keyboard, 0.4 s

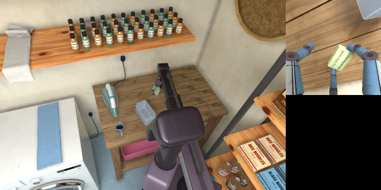R 180 1150 996, 1 100 0, -85 1 53, 88, tips 0 -63 147, 44 22 147, -37 22 147. Camera 1250, 3 77 64, 100 -4 0

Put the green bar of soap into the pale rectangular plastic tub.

> r27 x15
